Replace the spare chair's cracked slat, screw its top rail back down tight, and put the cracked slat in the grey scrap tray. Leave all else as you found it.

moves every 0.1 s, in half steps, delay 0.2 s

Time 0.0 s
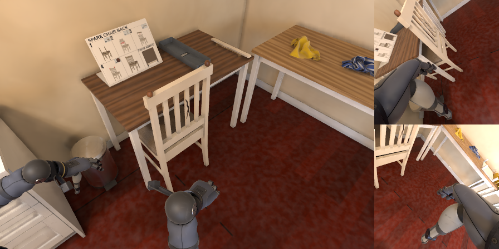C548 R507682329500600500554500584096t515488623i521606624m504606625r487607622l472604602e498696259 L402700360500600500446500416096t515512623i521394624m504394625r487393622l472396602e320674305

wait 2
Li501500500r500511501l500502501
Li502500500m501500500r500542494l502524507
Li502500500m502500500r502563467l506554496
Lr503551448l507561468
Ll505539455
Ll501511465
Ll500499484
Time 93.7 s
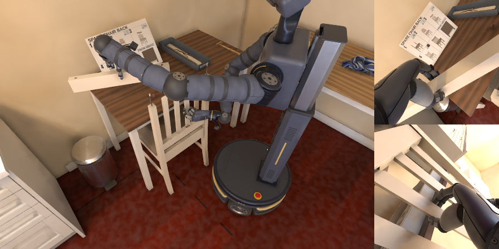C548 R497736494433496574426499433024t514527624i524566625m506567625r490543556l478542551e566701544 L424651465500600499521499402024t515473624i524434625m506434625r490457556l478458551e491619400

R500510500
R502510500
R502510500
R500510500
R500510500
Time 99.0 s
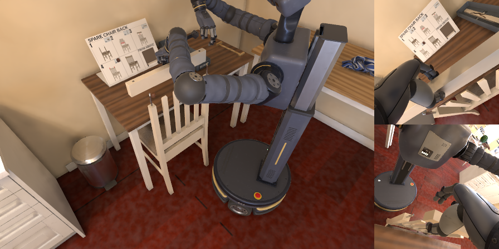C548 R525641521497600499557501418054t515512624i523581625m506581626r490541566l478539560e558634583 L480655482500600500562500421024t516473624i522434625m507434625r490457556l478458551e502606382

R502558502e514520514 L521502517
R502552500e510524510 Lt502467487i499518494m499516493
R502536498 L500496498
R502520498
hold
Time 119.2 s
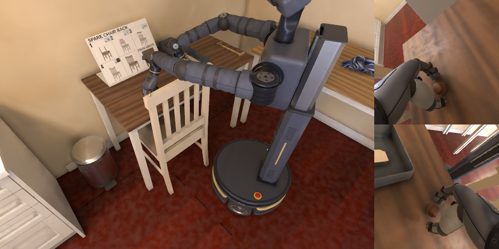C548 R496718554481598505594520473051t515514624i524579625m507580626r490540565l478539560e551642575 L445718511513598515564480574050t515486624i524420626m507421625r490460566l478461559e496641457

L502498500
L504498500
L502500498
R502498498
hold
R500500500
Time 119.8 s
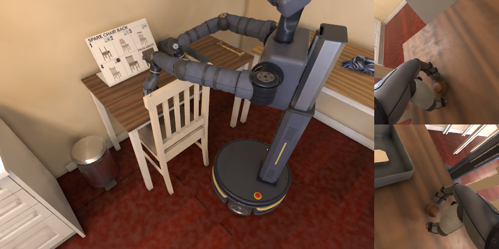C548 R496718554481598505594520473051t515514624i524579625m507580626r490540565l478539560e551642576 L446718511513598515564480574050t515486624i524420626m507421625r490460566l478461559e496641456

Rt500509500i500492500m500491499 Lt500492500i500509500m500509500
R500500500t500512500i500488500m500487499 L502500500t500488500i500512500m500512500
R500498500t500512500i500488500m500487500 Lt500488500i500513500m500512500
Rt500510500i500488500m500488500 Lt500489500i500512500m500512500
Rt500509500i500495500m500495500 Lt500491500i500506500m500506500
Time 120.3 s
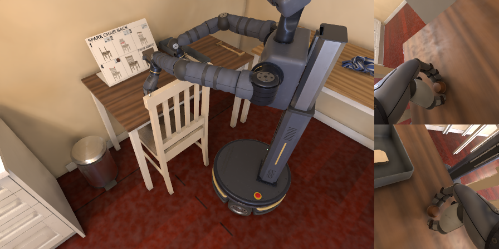C548 R496718554481598505594520473033t515522624i524570625m507570625r490540565l478539560e551642576 L446718511514598515564480574033t515477624i524430626m507430626r490460566l478461559e496641456

Rt500499500i500499500m499499500 Lt500499499i500501499m500502499
Rt501506498i499498499m499497498l501500499 Lt501492497i499503498m499503497r500500499l501500499
Rt502513496i499494498m499493497r500501498l501500497 Lt501486496i499506498m499507497r500500497l501500497
Rt502518495i499492498m500492497r500500497 Lt502482495i499508498m499509497
R500500500m500492497 Lr500500497l501500497
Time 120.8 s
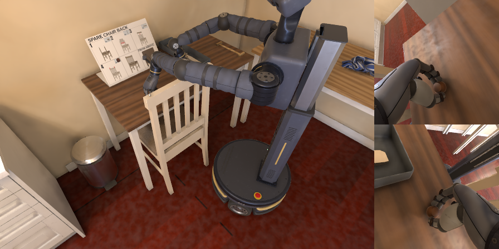C548 R496718554481598505594520473024t515526625i524565625m506565625r490540565l479539559e551642576 L446718511513598515564480574024t515474624i524436625m506434625r490460565l479461559e496641456

Rt501517495i499491498m500491497r500500497l501500498 Lt501483495i498509497m500510496r500500497l501500498
Rr500500497l501500498 Ll500500498
R498500500l500500498 L500502500r500500497l500500498
Rr500500497l500500498
R500502500 Li499508498r500499497l500499498
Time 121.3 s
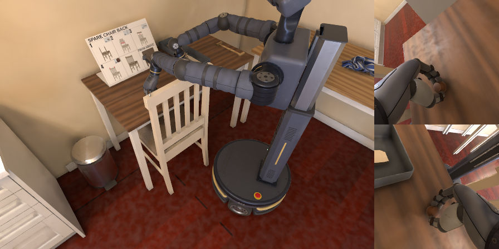C548 R496718554481598505594520473022t515527624i524564626m506565626r490540561l479540555e551642576 L446718511513598515564480574023t515473624i524436625m506435626r490460561l479461555e496641456

Rr500501497l500501498
hold
Lr500499498l500499498
Rr500501499l500501499
Rt501509498i499496499m500495498
Rt500501500i500501500m500500501r500500501l500500501 Lr499498499l500499500
R500500500t500499500i500502500m500502500r500499501l500499501
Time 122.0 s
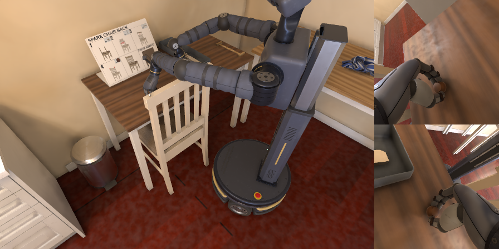C548 R496718554481598505594520473023t515526624i524564626m506564625r490541557l478541552e551642575 L446718511513598515564480574023t515473624i524436625m506435625r490458556l478459551e496641456

Rt500498500i500503500m500503500
Rt500497500i500504500m500504500
Rt500495500i500507500m500507500r500500502l500500501
Rm500505500l501498503
Rt500499500i499503500r500501505
Rr500500504l501498503
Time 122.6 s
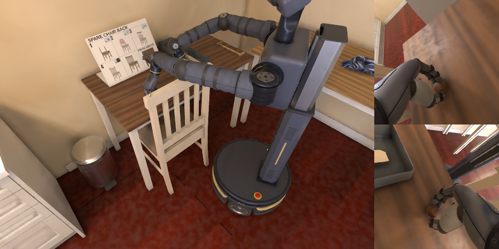C548 R496718554481598505594520473034t514522624i524571626m506571626r490540559l478540553e551642575 L446718511513598515564480574023t515473624i524436625m506435625r490457556l478458551e496641456

Rr500499503l500500502
R500500500r500500502l500500502
Rr500500502
Rl500500502
Rr499500502
Rl500501501
hold
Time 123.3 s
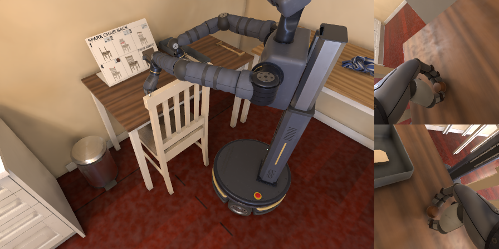C548 R496718554481598505594520473036t515522624i523572626m506572626r490540565l478538559e551642575 L446718511513598515564480574023t515473624i524436625m506435625r490457556l478458551e496641456

hold
Rt500509500i500491500m500490500
R500502500t501502499i500498499m500498499
Rt501508499i500495499m500495499r500500499l501500499
Rt500499500i500494500r501500500l501500500
Rt500498500i500496500m499500500
Rt500502500i500500499m500499500
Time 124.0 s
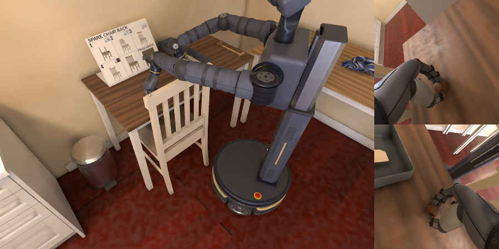C548 R496718554481598505594520473026t515527624i524568625m506568625r490540566l479539559e551643576 L446718511513598515564480574023t515473624i524436625m506435625r490457556l478458551e496641456

Rt501512498i499500499m500496499r500500498l500500498
R500502502t501511498r499500497
Rt501507499m500497499l501500497
Rt501507498i500497499m500496498r500500497
Rt501509498i500496499m500495498r500500497l501501498
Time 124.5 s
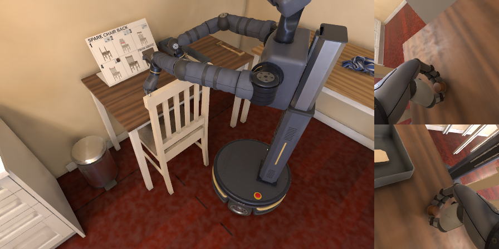C548 R496718555481598505594520473024t515528624i523567625m506566625r490540564l479539557e551643576 L446718511513598515564480574023t515473624i524436625m506435625r490457556l478458551e496641456

Rt501511497i500495499l500500498
Rr500500497l500500498
R500488500t501514496i499495499m500494498l500500498 L500486500
R500464500i499494499m499493498r500501497l500501498e502472504 L500460500
R502434500500496500500t501516496i499492498m499491497l500501498 L500426500500496502500t500483495
R506408500500488500500t501515496r500501498 L502398498500490502500e498438494
R506394502500482500500r500501498l500501499 L502382498500484500500e504436500
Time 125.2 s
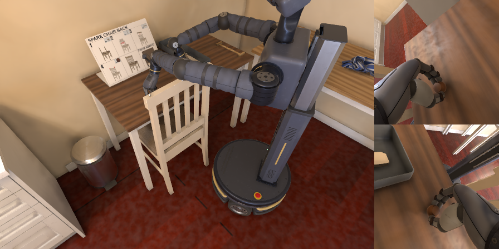C548 R496715555481598505594520473023t515528624i524567625m506567625r490540559l479540553e552640576 L446714511514598515564480574023t515473624i524436625m506435625r490457556l478458551e495639455

R504386502500480500500 L502376498500482500500e508438502
R502384498500478500500 L502376496500480500500e512440506
R500380494500476500500i499492498r499502499 L502376492500478498500
R504382486500472498500e504438484 L505386474500474498500
R513388476502466498500e507422478 L510402448500468500500
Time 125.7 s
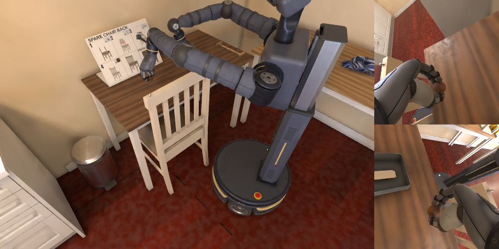C548 R497683555480598502597520491023t515528624i524566625m506566625r490541556l478541551e555622577 L446680510510598517551480584023t514473624i524437625m506435625r490457556l478458551e497619455

R529412457502456500500e516428486 L515430417500462500500
R550448430500448500500e518452495 L519464391500460498500
R565478416500444498500e516472502 L518490377500460498500e484458386
R571492414500444498500e512480500 L516500371498458498500e492464384
R575498416500442500500e506482496 L516500371498458498500e499472388
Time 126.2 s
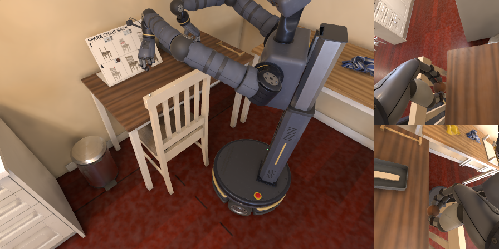C548 R506661542481598494593520530023t515528624i524566625m506566625r490543556l478541551e558607575 L450661490504598520521480596023t514473624i524437625m506435625r490457556l478458551e495606434

R575500418500442500500e500484490 L516500375500460498500e509472396
R560512434498454498500e494494488 L515512397500466500500e511484416
R535534459498474498500e488508492 L512536438498478498500e502506448
R513538482498490498500 L505540474498490498500
L500524494
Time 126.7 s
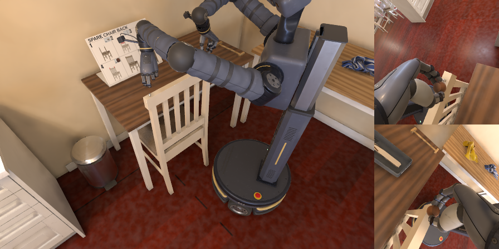C548 R524662522486598487568520570023t515528624i524566625m506566625r490543556l478541551e558604573 L454662459496598520487479597023t514473624i524437625m506435625r490457556l478458551e496601409

Lt502483495
hold
hold
R500500500
hold
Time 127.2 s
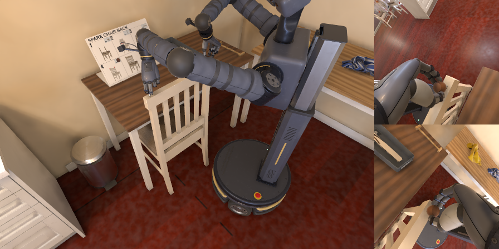C548 R525665521487598486567520572023t515528624i524566625m506566625r490543556l478541551e557605572 L455666458496598520484480597023t514473624i524436625m506435625r490457556l478458551e495602408

R498504502 L498502502
hold
hold
hold
R502502500 L498502500
